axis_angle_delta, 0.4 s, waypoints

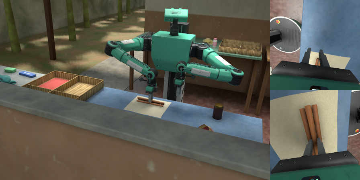R 496 -20 30, 0 0 -100, -100 0 0, 16. L 446 174 101, 0 -1 -100, 100 0 0, 28. Base. Camera 2157 549 903, -84 -35 -41, -40 92 2

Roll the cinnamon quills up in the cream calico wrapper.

right position: 0.0 -0.1 0.0; gripper: 2.8
base: 0.0 0.0 0.0
